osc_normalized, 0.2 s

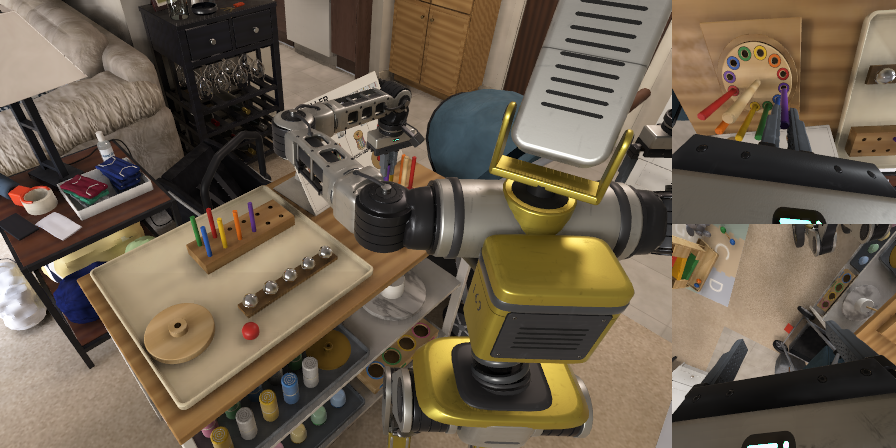R 298 -358 294, 0 0 -100, 0 100 0, 110. L 490 175 172, 0 0 -100, -48 88 0, 11. Base. Camera -483 281 858, 74 2 -67, 3 -100 0

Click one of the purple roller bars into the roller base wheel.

[0.000, 0.000, 0.000, 0.000, 0.000, 0.000, -1.00, 0.005, -0.003, -0.023, 0.000, 0.000, 0.000, 1.00, 0.000, 0.000, 0.000]
